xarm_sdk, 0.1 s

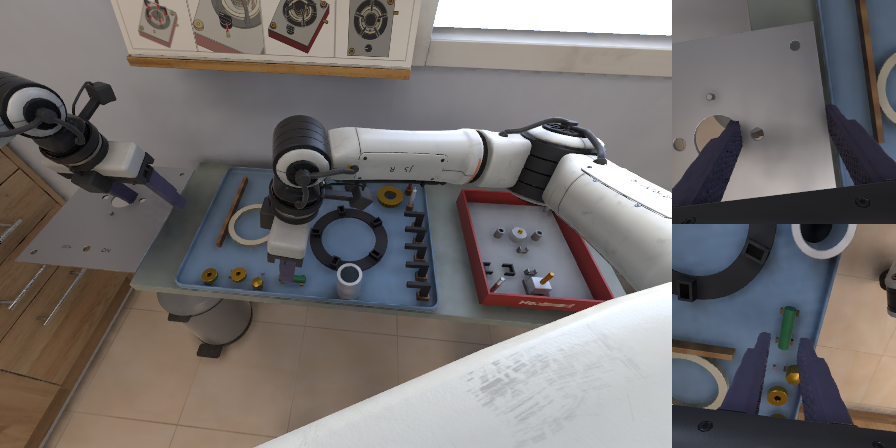R 421 -39 56, 8 16 -98, -90 43 0, 28. L 632 169 89, 28 -14 -95, -44 -90 0, 81. Base. Head -20 52. Camera 141 -26 519, 58 -21 -79, -34 -94 0
right.set_servo_cartesian([421.1, -38.9, 56.2, -179.9, 10.2, -115.3])
right.set_gripper_position(187)
left.set_servo_cartesian([632.0, 169.1, 89.4, 179.9, -17.9, -25.8])
left.set_gripper_position(541)
base.move(0.0, 0.0, 0.0)
head.move(-20.0, 51.9)

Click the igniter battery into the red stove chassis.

right.set_servo_cartesian([420.9, -39.1, 50.9, -180.0, 16.7, -115.3])
left.set_servo_cartesian([631.7, 169.3, 91.0, 180.5, -17.8, -25.9])
left.set_gripper_position(474)
base.move(-0.1, 0.0, 0.0)
head.move(-20.0, 51.8)
